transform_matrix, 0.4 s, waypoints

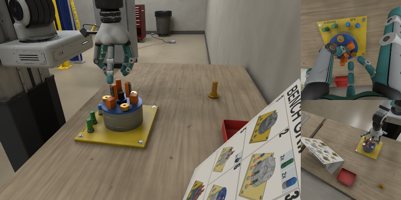R 390 -104 177, 0 0 -100, 87 49 -1, 38, tips 0 -27 147, 111 -36 131, 16 22 146, -16 22 146, -113 -37 129. Base. Camera 626 -697 392, -19 87 -46, 98 20 -4
matrix: -0.493 0.870 -0.005 0.390 0.870 0.493 -0.004 -0.104 -0.001 -0.006 -1.000 0.177; gripper: 0.038; thumb: 0.000 -0.027 0.147; index: 0.111 -0.036 0.131; middle: 0.016 0.022 0.146; ring: -0.016 0.022 0.146; little: -0.113 -0.037 0.129
base: 0.000 0.000 0.000

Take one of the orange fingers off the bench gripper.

matrix: -0.496 0.868 0.000 0.390 0.868 0.496 0.001 -0.104 0.001 0.001 -1.000 0.111; gripper: 0.039; thumb: 0.000 -0.028 0.146; index: 0.113 -0.037 0.129
